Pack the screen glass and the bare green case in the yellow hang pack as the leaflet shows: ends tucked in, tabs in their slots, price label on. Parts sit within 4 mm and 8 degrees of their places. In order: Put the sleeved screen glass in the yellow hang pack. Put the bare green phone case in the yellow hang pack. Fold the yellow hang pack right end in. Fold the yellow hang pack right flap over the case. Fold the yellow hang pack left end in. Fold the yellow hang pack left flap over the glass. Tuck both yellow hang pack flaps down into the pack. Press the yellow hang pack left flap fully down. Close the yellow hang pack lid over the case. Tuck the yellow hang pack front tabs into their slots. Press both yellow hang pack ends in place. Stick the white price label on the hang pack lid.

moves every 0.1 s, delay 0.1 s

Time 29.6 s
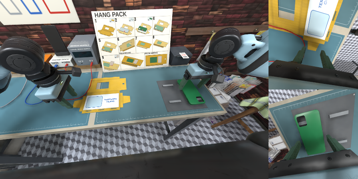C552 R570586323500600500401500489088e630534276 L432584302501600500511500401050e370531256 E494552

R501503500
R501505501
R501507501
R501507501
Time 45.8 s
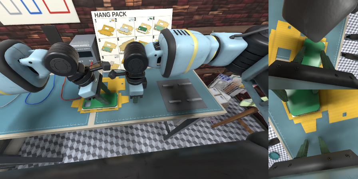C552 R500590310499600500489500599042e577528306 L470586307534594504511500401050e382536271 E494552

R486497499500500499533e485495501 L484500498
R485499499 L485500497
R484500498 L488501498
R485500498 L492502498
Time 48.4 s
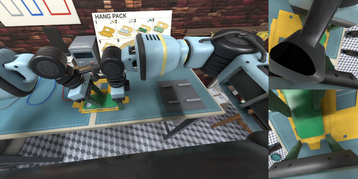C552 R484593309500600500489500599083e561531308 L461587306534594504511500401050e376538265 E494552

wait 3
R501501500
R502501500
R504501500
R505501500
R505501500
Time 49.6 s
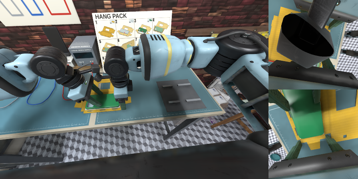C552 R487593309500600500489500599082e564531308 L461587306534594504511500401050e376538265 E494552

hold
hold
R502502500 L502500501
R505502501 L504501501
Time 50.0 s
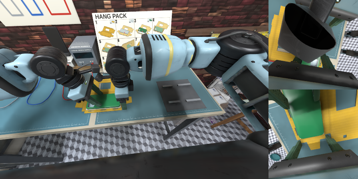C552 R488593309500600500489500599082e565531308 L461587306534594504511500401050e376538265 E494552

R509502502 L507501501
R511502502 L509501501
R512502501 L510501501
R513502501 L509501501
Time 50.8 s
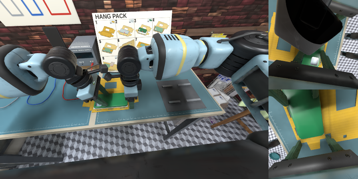C552 R496593310500600500489500599082e573532308 L468588307534594504511500401050e380538270 E494552

R506501501 L505501501
L503501501
R502501500 L502500501
R501501500
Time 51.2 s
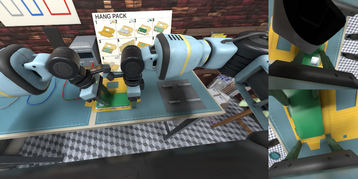C552 R498593311500600500489500599082e575532307 L470589307534594504511500401050e382538271 E494552

hold
hold
L499500501501500498500
L499500502501500497500
L499500502500500495500
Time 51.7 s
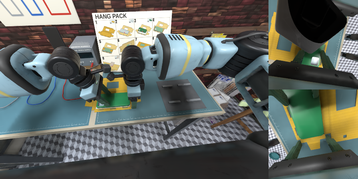C552 R499593310500600500489500599082e575532307 L470588307535593504511500401050e382539271 E494552

L500500502500500494500
L501501501501500493500
L501502501501500493500
L501503500
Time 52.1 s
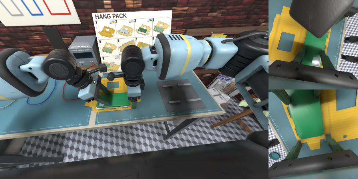C552 R499593310500600500489500599082e575532307 L470588308543590505511500401050e379541268 E494552

L501503500500500498500
L500503500
L500503500
hold
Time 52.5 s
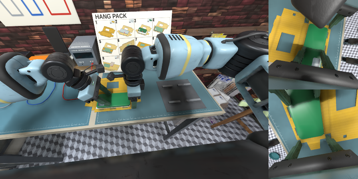C552 R499593311500600500489500599082e575532307 L470589308547588506511500401050e378543267 E494552

hold
R500501500500500498500e496495500
R500500500500500496500
R500500500501500492500
R500499500501500489500
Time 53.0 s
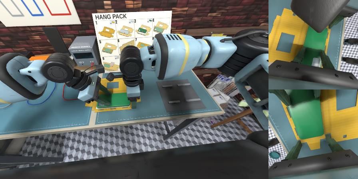C552 R499594311503600500489500599082e574531307 L470590308547588506511500401050e378543267 E494552

R499499500501500488500
R499498500501500487500
R499498500501500486500
R498498500501500486500
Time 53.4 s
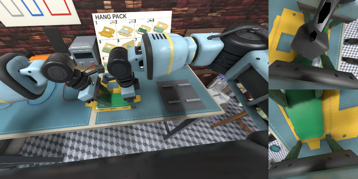C552 R499593311518598502489500599082e564528308 L470590308547588505511500401050e378543267 E494552

R498499500501500488500
R498499500501500490500
R499499500501499494500
hold
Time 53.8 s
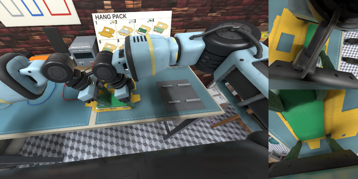C552 R498593311539592503490501599082e553527307 L470590308547588505511500401050e378543267 E494552

hold
R499499500
R498498500
hold
R497497500
R496496500
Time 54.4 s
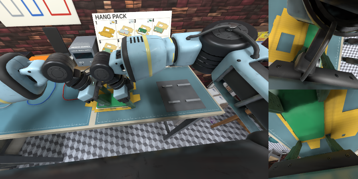C552 R498592311541591504490500599082e551527306 L470589308547588505511500401050e377543267 E494552

R495496500
R495497499
R496497499
R498498500
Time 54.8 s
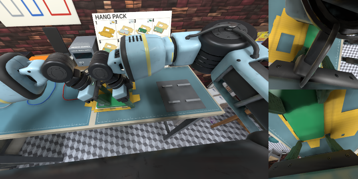C552 R497591310540591504489500599080e551526306 L470589308547588505511500401050e377543267 E494552

hold
hold
R501501500500500503509
R501501500499501507500e513498502
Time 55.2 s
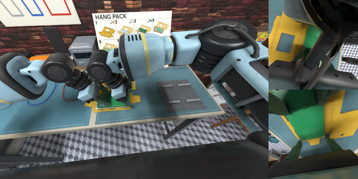C552 R497591310540591504489500599080e550526306 L470590308547588505511500401050e378543267 E494552

R502501500499501511500
R502501501499500513500
R502502501499500514500
R501501501499500514500
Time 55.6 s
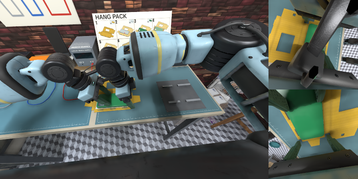C552 R497591310526596503490500599089e559526307 L470590308547588506511500401050e378543267 E494552

R501502500498500514500
R501503501498500513500
R502503501499500510500
R501502500499500507500
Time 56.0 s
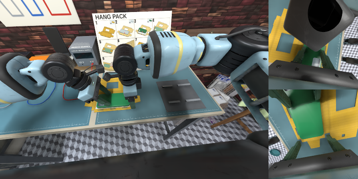C552 R498592311506600501490500599089e571530308 L470590308547588505511500401050e377543267 E494552

hold
hold
hold
R499502500
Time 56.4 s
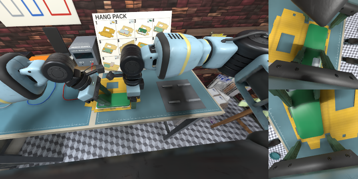C552 R498593310500600500490500599089e575531307 L470590308547588506511500401050e378543267 E494552

R499503500
R499503501
R500503501
hold
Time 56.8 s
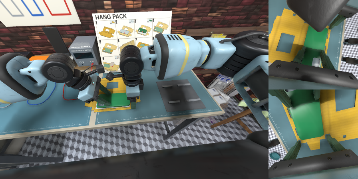C552 R498594311500600500490500599089e574532307 L470590308547588505511500401050e378543267 E494552

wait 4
R501501500
hold
hold
R500501500500500500497
R500501500500500500497
R500501500500500500497
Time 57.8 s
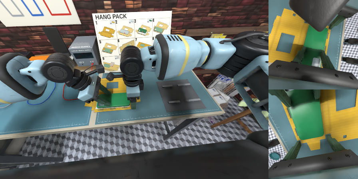C552 R498594311500600500490500599086e575532307 L470590308547588506511500401050e378543267 E494552

R500501500500500500497
hold
R500501501500500500496
hold
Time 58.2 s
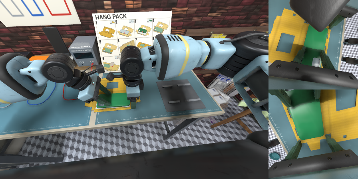C552 R498594311500600500490500599082e575532307 L470590308547588506511500401050e378543267 E494552

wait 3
L500502500
L499502500
L498501500
hold
L498501500
hold
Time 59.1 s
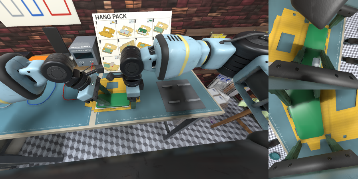C552 R498594311500600500490500599082e575532307 L470590308547588505511500401050e377543266 E494552

hold
hold
L498494500
L493487499
L482484498
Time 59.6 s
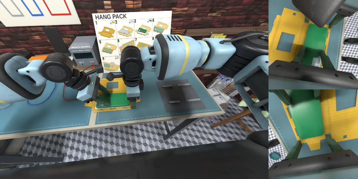C552 R498594311500600500490500599082e575532307 L469589308547588505511500401050e377543266 E494552

R500501500 L471486496e482492479
Re500497500 L466491496
L465495497
L465496497
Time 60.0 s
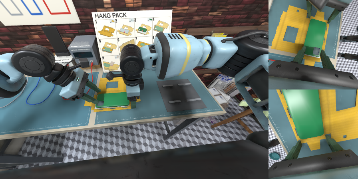C552 R498593310500600500490500599082e575531307 L458582306547588505511500401050e371539258 E494552

L465499496
L468499497
L472500497
L478500497
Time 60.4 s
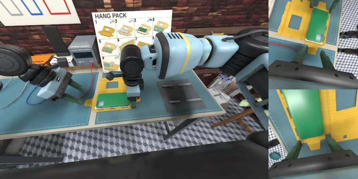C552 R498593310500600500490500599082e575530307 L443581305547588505511500401050e364539247 E494552

L485500498
L492500499
hold
hold
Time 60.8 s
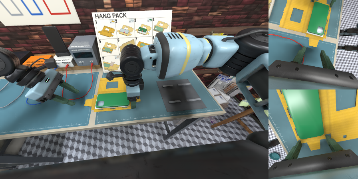C552 R498593310500600500490500599082e575530307 L436581304547588505511500401050e362540242 E494552

hold
R502501500
R503501500
R506501501
R509501502
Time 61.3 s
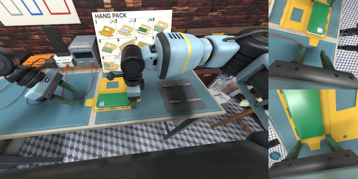C552 R498593310500600500490500599082e575530307 L436581304547588505511500401050e362540242 E494552

R512501502
R513501501
R513501501
R510501501
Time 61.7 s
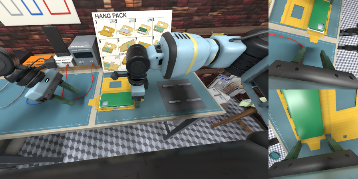C552 R502593311500600500490500599082e580531306 L436581304547588505511500401050e362540242 E494552

R508501501
R505501501
R503501500500500497500
R502500500501500494500
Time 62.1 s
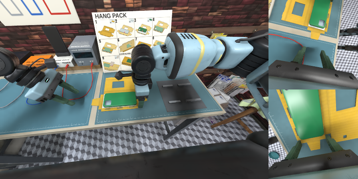C552 R506593311500600500490500599082e583531306 L436581304547588505511500401050e362540242 E494552

R500500500501500490500
R500499500501500487500
R500499500502500485500
R499499500502500484500e468489501
